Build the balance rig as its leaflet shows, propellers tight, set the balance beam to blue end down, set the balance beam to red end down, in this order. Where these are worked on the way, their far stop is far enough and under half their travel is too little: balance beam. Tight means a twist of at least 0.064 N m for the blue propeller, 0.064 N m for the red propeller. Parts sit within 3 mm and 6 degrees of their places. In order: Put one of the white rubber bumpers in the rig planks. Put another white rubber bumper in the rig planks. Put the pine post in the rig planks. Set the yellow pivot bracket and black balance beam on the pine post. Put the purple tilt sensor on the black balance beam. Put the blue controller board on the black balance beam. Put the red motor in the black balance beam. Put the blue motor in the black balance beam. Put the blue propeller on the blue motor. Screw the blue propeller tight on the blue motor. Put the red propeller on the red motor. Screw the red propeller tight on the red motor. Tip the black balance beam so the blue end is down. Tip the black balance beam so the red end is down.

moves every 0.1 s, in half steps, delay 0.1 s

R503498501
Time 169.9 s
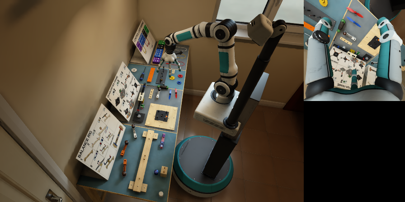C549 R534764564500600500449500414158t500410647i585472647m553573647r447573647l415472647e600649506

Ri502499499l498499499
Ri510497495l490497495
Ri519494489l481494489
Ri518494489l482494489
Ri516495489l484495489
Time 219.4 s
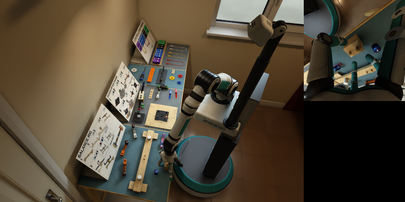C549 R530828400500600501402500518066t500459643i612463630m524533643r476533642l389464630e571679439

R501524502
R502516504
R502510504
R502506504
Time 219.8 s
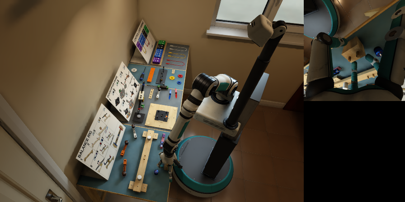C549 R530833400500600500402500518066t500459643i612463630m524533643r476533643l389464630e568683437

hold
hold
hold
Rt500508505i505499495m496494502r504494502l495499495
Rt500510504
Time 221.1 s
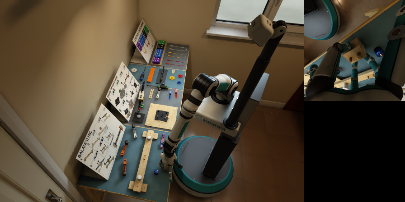C549 R530833400500600500402500518043t500476652i617462625m518527649r482527649l386463627e568684437

Rl502501502
R501504502500500500500
R501502502
R501492502
R501480502
R503464501
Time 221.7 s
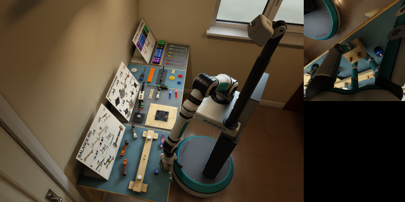C549 R530833400500600500402500518043t500477652i617462625m518528649r482528650l388464629e568683437

R502454504
R488454513
R472460523
R460466532
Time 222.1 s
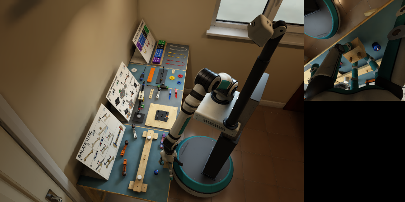C549 R529824401500600500402500518043t500477652i617462625m518528649r482528650l388464629e571677441

R457470535500502500500
R454480537
R450492539
R450498539
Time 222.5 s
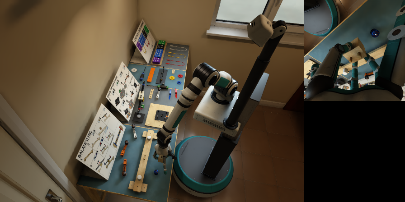C549 R519818408500600500402500519043t500477652i617462625m518528649r482528650l388464629e569675447

R452500538
R458498533
R465498524500502500500
R475498517
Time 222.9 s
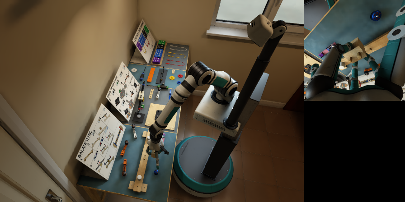C549 R509819416500600500402500519043t500477652i617462625m518528649r482528650l388464629e563677452

R483498511
R492496506
hold
R501498502
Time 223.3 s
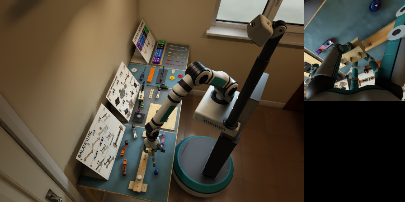C549 R504819419501600500402501520043t500477652i617462625m518528649r482528650l388464629e561678453

hold
hold
R496496497
R493496495
R486498494
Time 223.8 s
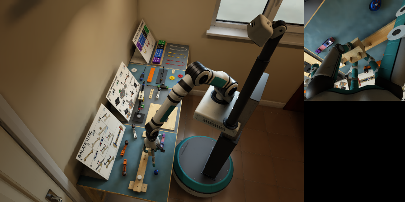C549 R503818419500600500402500520043t500477652i617462625m518528649r482528650l388464629e561678453

R480500492
R476500488
R473500487
R471500488
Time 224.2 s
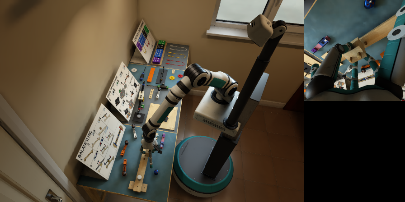C549 R499819417500600500402500520043t500477652i617462625m518528649r482528650l388464629e559681452

R472500489
R481504494
R489508497
R495510498
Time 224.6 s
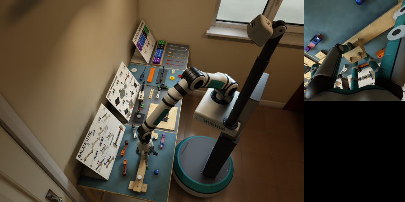C549 R493820414501600500402501520043t500477652i617462625m518528649r482528650l388464629e556686451

R500510500
hold
hold
R503498501
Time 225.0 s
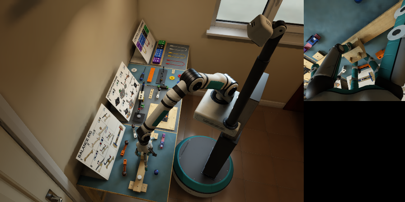C549 R492822414500600500402500520043t500477652i617462625m518528649r482528650l388464629e555688451

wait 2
R504498498499498498500
R505498497
hold
R504498500
